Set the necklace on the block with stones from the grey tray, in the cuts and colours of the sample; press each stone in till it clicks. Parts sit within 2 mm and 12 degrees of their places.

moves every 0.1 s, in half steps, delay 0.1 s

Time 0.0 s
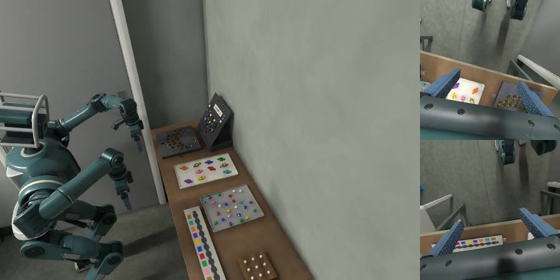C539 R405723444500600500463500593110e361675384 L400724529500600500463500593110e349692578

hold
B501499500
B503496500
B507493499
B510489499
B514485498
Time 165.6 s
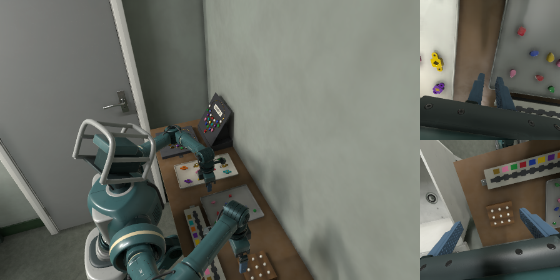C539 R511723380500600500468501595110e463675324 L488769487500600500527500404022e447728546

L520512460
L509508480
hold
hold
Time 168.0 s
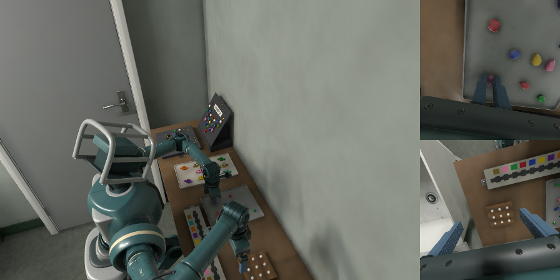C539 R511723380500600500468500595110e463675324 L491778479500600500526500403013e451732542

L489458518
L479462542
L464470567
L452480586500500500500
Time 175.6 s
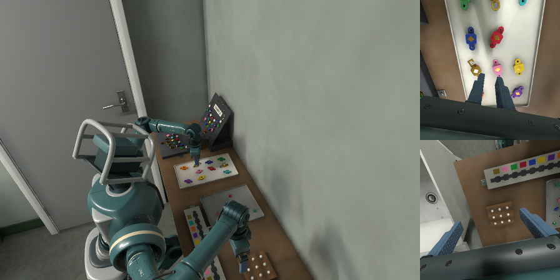C539 R511723380500600500468501595110e463675324 L473768531500600500497500400022e407724565

L561500410500512500500
L561500407500512500500
L561500407500512500500
L561500407499512499500
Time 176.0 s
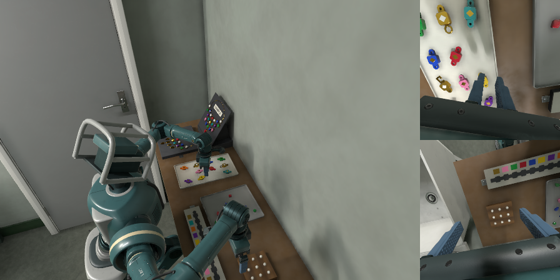C539 R511724380500600500468501595110e463675324 L484768515500600501489501401022e423726561

L564500407499512499500
L562500409500512500500
L561500407500512500500
L561500407499512499500
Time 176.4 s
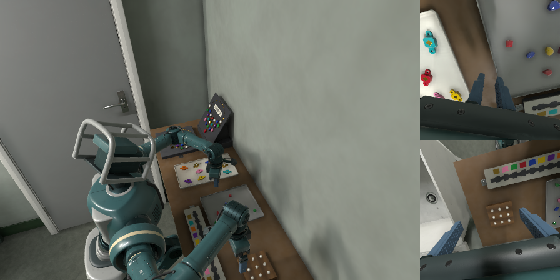C539 R511723380500600499468501595110e463675324 L497768495500600500481500402022e443728549

L561500410499512499500
L561502407499512499500
L561504407500512500500
L560508411500512500500
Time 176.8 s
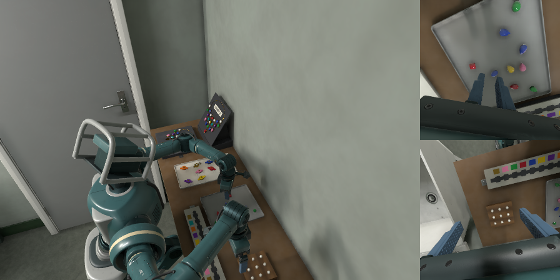C539 R511723380500600499468501595110e463675324 L510768476500600500472500404022e459727533

L555512418500510497500
L540512440500508497500
L525512463499506499500
L513506485
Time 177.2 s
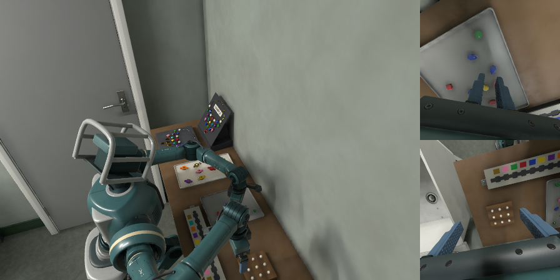C539 R511724380500600500468501595110e463675324 L520770461500600501466500406022e468726516

hold
hold
L500500500
L500504500
L499516501
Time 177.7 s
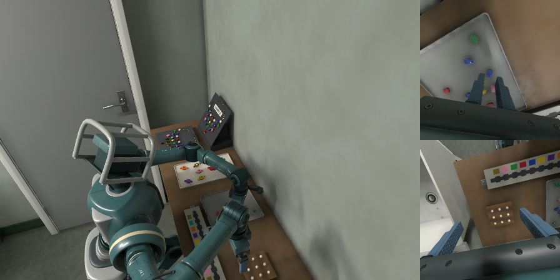C539 R511723380500600500468501595110e463675324 L521771460500600500465500406022e469726513

L499528501
L499534501
L499534501
L500526500
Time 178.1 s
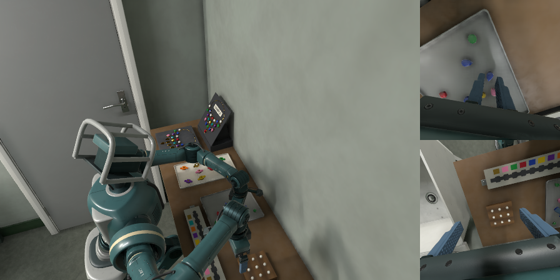C539 R511723380500600500468500595110e463675324 L521776460500600500465500406022e468729514

L500514500
L500504500
hold
hold
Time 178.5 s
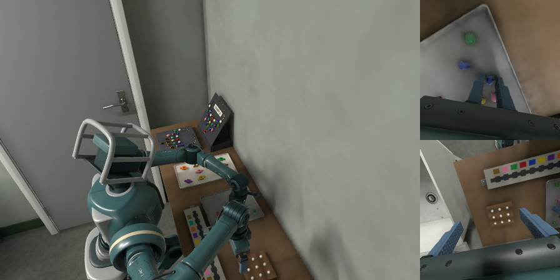C539 R511723380500600500468500595110e463675324 L520779460500600500465500406022e468730514

L500500500500500500478
hold
hold
hold
L500492500
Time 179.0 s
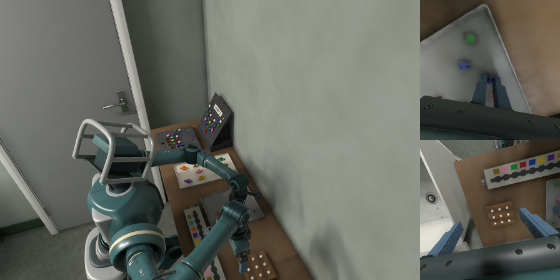C539 R511723380500600500468500595110e463675324 L520779460500600500465500406013e468730514

L500478500
L496464507
L488458517500498500500
L473462539500494500500
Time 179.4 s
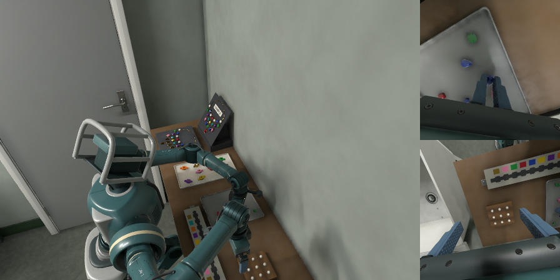C539 R511723380500600500468500595110e463675324 L520775460500600500465500406013e468728515

L457470562500490500500
L444480580500490500500
L436488590500488503500
L433494593500488503500
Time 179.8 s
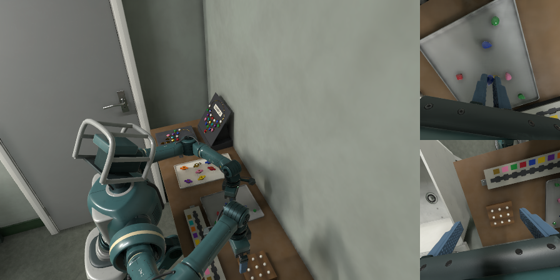C539 R511723380500600500468500595110e463675323 L510768474501600500471500404013e459726532

L433498593501488501500
L433500593501486501500
L433502595500486503500
L433502595499488501500
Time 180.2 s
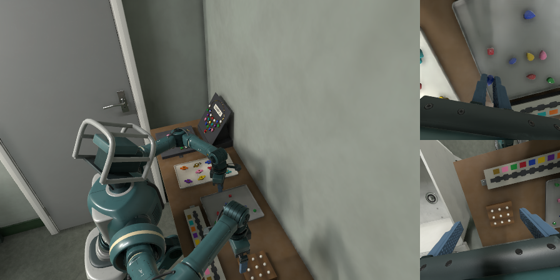C539 R511723380500600500468500595110e463675323 L497767494501600500481500402013e444727549

L433502595500488500500
L435500594501488501500
L435500594501486501500
L435500594499486501500
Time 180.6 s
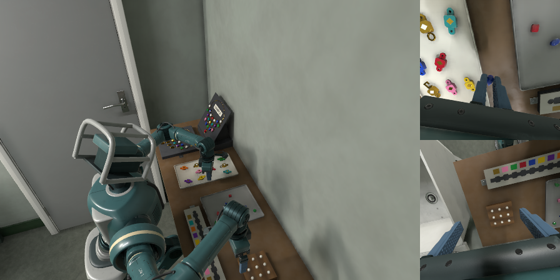C539 R511723380500600500468500595110e463675323 L483768513501600500490500401013e423727561

L435500594500488500500
L435500594501488501500
L433500593501488501500
L433502593500488500500
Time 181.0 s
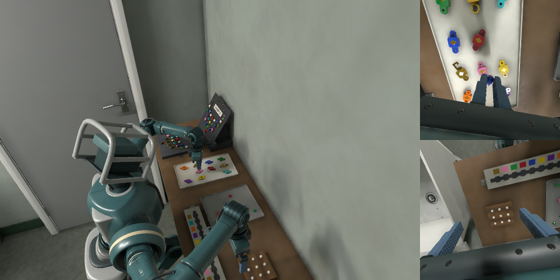C539 R511723380500600500468500595110e463675323 L471768531501600500498500400013e405725566

L436500593500488500500
L435500594500486500500
L436500593500486500500
L433500595501486501500
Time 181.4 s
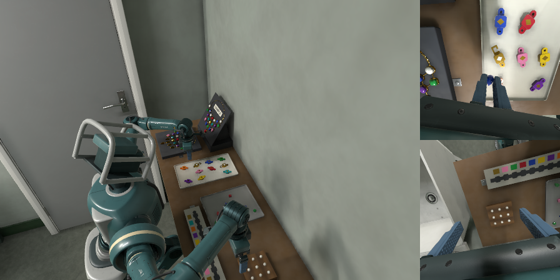C539 R511724380500600500468500595110e463675323 L455768553501600500508500400013e379718565

L435500591501488501500
L435500591500488500500
L435500594500488500500e445484480
L435500594500488500500e460492483
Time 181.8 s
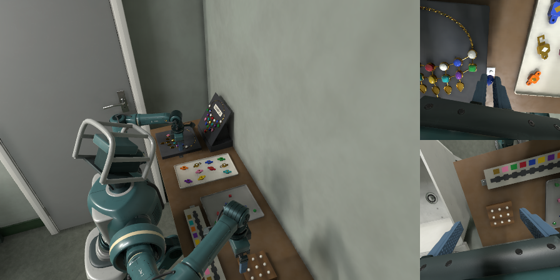C539 R511723380500600500468500595110e463675323 L444768570500600500516500401013e369715562

L435500594501486501500e467494485
L436500590503486500500e475494488
L438502588503488500500
L449502572500492500500
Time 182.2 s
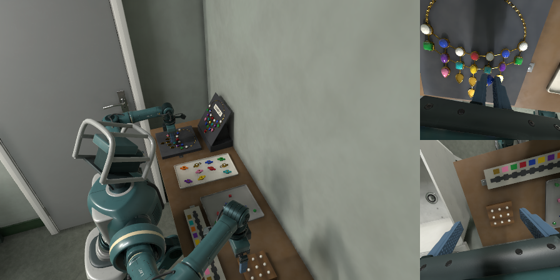C539 R511723380500600500468500595110e463675324 L428768591500600500527500404013e360713558

L464502550500494500500
L479500528
L493500512501498501500
L500500503
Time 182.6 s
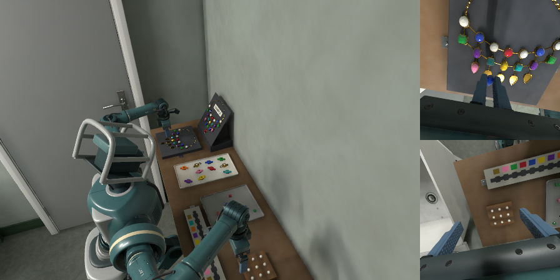C539 R511723380500600500468500595110e463675324 L422768600500600500530500405013e360712557

hold
hold
L499510501
L497522500500502500500
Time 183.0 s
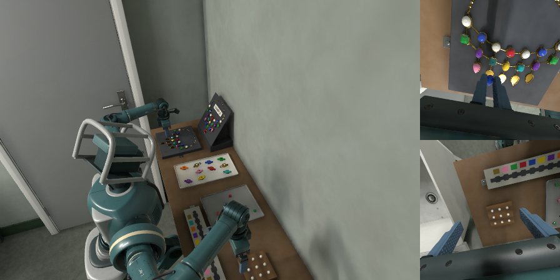C539 R511723380500600500468500595110e463675324 L422768601500600500530500405013e360712558

L497526500
L500522500
L501516501
L500514500
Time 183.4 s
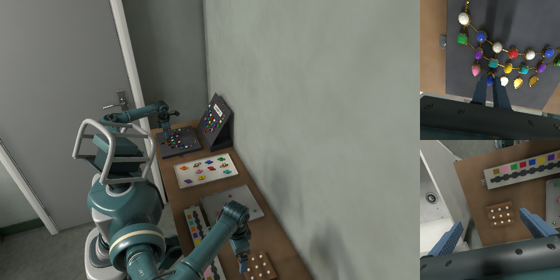C539 R511723380500600500468500595110e463675324 L421773601500600500530500404013e360712558

L500512500
L500512500
hold
hold
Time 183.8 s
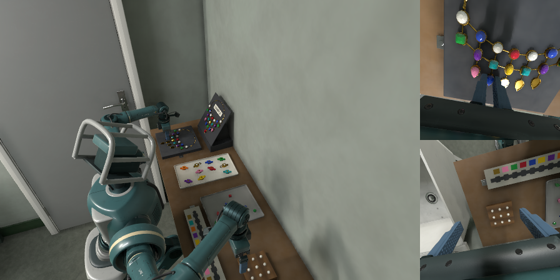C539 R511724380500600500468500595110e463675324 L421774601500600500530500404013e360712558

L501504499
L501500499
L501498499
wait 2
L501502499
L501504499499500499515
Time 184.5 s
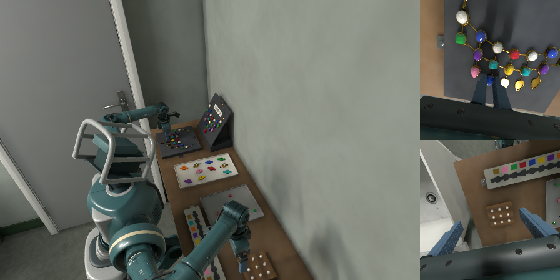C539 R511723380500600500468500595110e463675324 L421774601500600500530500404013e360712558

L501504499499500499506
hold
hold
L500498500
L500484500
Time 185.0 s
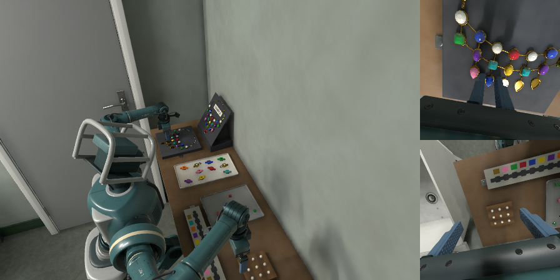C539 R511723380500600500468501595110e463675324 L421775601500600500530500404019e360712558

L501470499
L505470487500498500500
L512478472500496500503
L526486446500492500500
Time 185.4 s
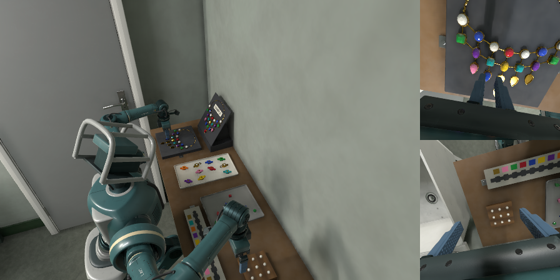C539 R511723380500600500468501595110e463675324 L423769598500600500531500405020e359712557

L538492423500490500500
L546496408500488500500e501506501
L549498403500486500500
L549498400499484501500
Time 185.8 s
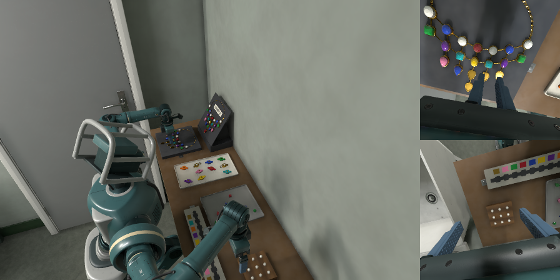C539 R511723380500600500468501595110e463675324 L432768580501600501539501408022e359712557

L549500400499486501500
L549500400497486500500
L549500400499486499500
L549500400500484500500
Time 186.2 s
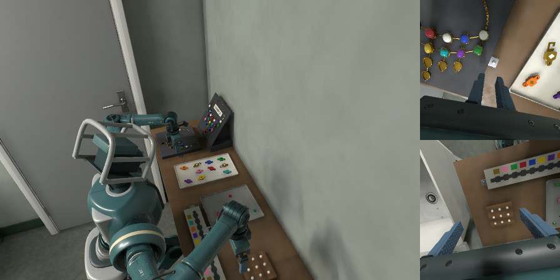C539 R511723380500600500468501595110e463675324 L440768562500600500547500412022e364713559

L549500400499484501500
L549500400497486500500
L549500400499486499500
L549500400500486500500
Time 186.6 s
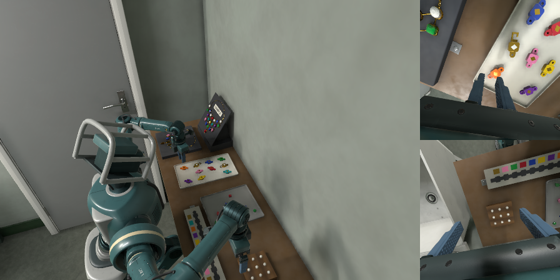C539 R511723380500600500468501595110e463675324 L452768538500600500557500418022e382719565

L549500400499484501500e610524509
L549502400499484501500
L549500403500486500500
L549500403499486499500
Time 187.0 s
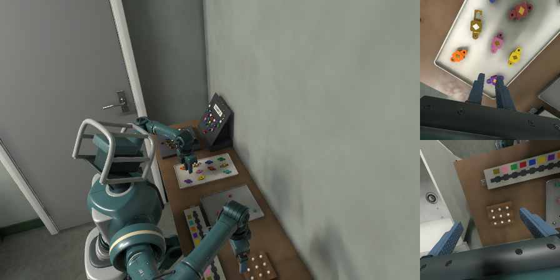C539 R511723380500600500468501595110e463675324 L461768519500600500565501424022e400723566

L549500400499486499500
L549500400500484500500
L549500400500484500500
L549500400499486499500e607490444
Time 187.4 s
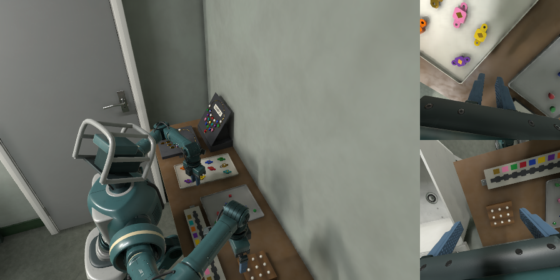C539 R511723380500600499468501595110e463675324 L471768499500600501573501431022e425728560

L547500401499486499500e598476438
L547500401500486500500e594482428
L549500400499486501500e586496422
L549502400499486499500e579496415
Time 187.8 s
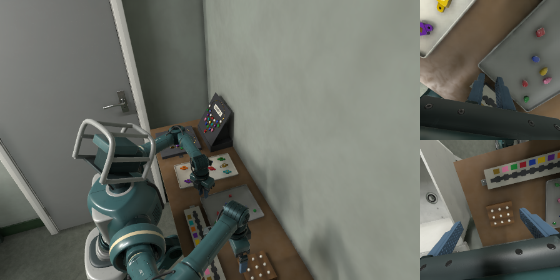C539 R511723380500600499468501595110e463675324 L481768478500600501579501439022e447725547

L547506401499486499500
L546510405499486499500
L544512412499486499500
L535512435499490499500
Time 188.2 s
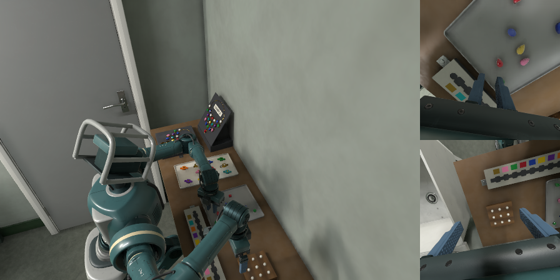C539 R511723380500600500468501595110e463675324 L492770455500600501586500449022e465725524

L521512458499494499500
L509508483
L503502494
hold
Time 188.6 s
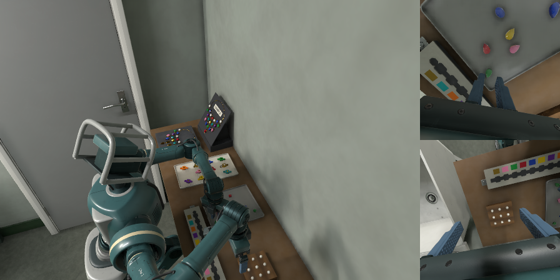C539 R511723380500600500468501595110e463675324 L494771449500600500587500451022e467726519

hold
L499514501500502500500
L497528503
L497534503
L499532501
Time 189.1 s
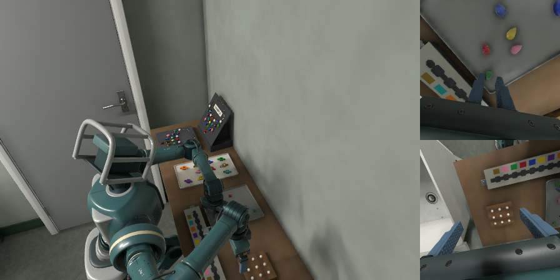C539 R511723380500600500468500595110e463675324 L494775450500600500587500450022e467727519

L500522500
L500514500
L500506500
hold
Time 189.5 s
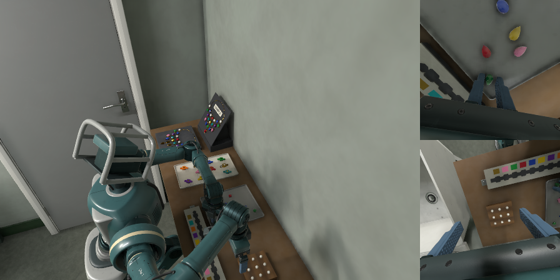C539 R511723380500600500468500595110e463675324 L494779450500600500587500450022e466730519

hold
L500500500500502500478
hold
hold
hold
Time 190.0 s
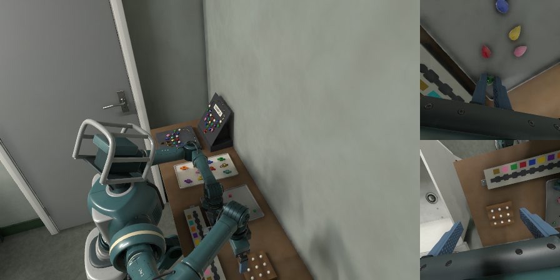C539 R511723380500600500468500595110e463675324 L494779450500600500586500450013e466730519

L500498500
L500486500
L499470501
L493460512
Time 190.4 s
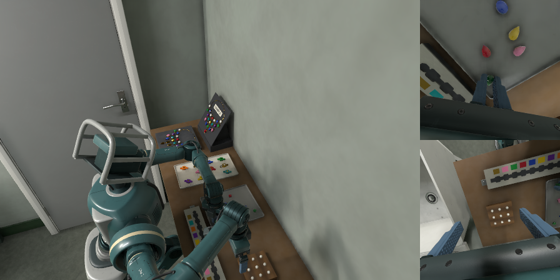C539 R511723380500600500468500595110e463675324 L494776450500600500586500450013e466728520

L485458528500504500500
L473466556501508501500
L462476579500512503500
L454486595499514501500
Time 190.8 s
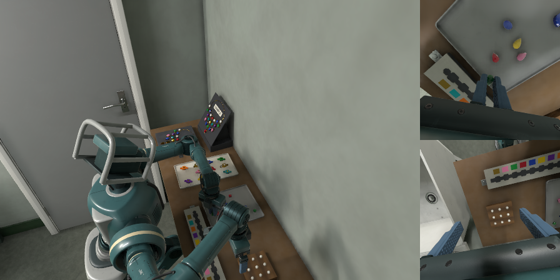C539 R511724380500600500468500595110e463675324 L490769458500600500584500446013e464725525

L450490602500514500500
L448496603501514501500
L448500603501516501500
L449502600501516501500
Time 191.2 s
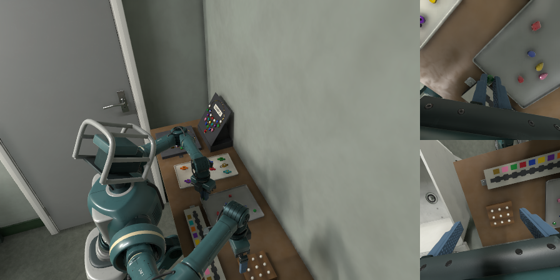C539 R511723380500600500468500595110e463675324 L480768479500600500578500438013e450725544

L448500603500516500500
L448500603500514500500
L448500603501514501500
L450502602501516501500
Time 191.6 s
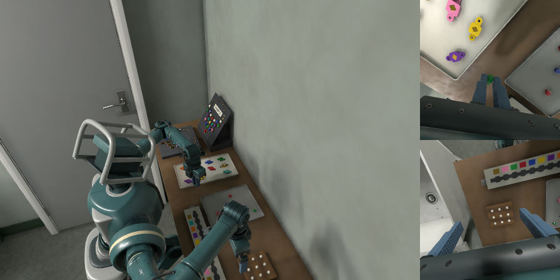C539 R511723380500600500468500595110e463675324 L469768500501600500571499430013e428725559

L450500602501516501500
L448500603500514500500
L449500600500514500500
L448500603501516501500
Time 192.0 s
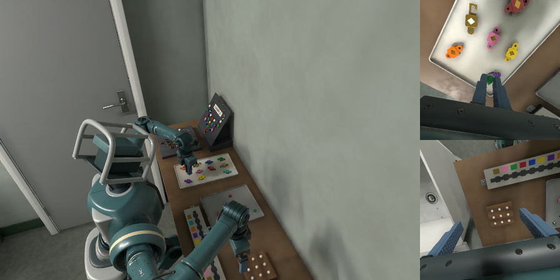C539 R511723380500600500468500595110e463675324 L458768522500600500563499422013e402723566

L448500603501516501500
L450500604501516499500
L450500604501516499500
L448500603500516500500
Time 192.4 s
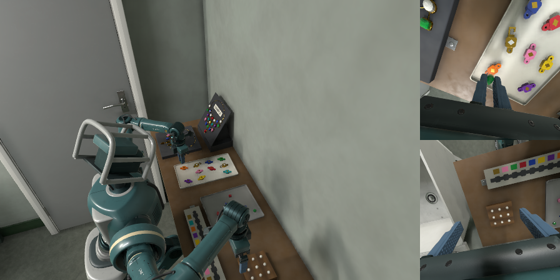C539 R511723380500600500468500595110e463675324 L446768546500600500552500415013e373717563

L449500600500514500500
L448500603501514501500e444490478
L450500602503516500500
L450500602501516499500
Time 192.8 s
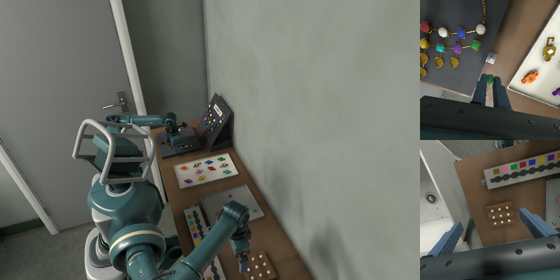C539 R511723380500600500468500595110e463675323 L436768567500600500543500410013e361714558

L449502600500516500500
L453500596501514501500
L457502589503514500500
L465502568503510500500
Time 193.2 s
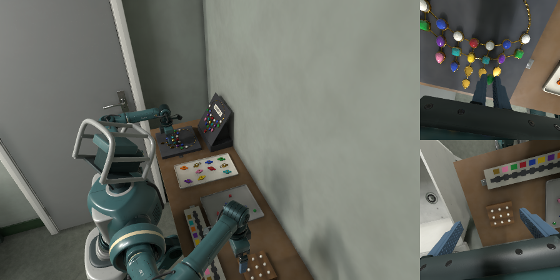C539 R511724380500600500468500595110e463675323 L426768587500600500533500406013e357712556

L477502543500506500500
L492500521500504500500
hold
hold
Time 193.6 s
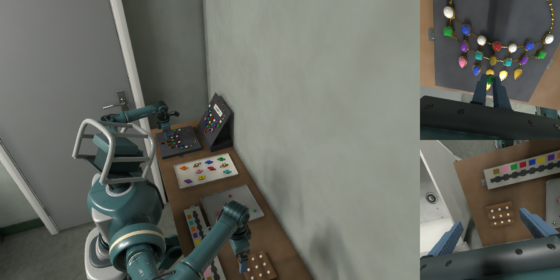C539 R511723380500600500468500595110e463675323 L423768593500600500530500405013e357712556

hold
L499512499500498500500
L496522498
L496526498500498500500e496508498
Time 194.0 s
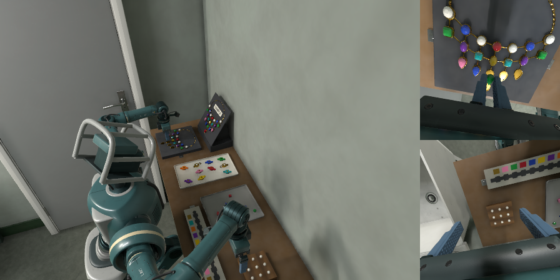C539 R511723380500600500468500595110e463675323 L422770593500600500531500405013e357712556

L500522500e500506500
L503518500e501506501
L500514500
L500510500
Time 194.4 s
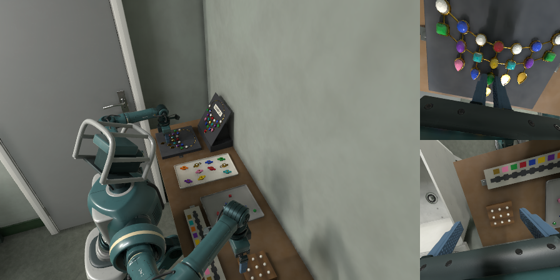C539 R511723380500600500468500595110e463675324 L422774593500600500531500405013e357713556

L500510500
L500512500
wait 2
L499506499
L499500499
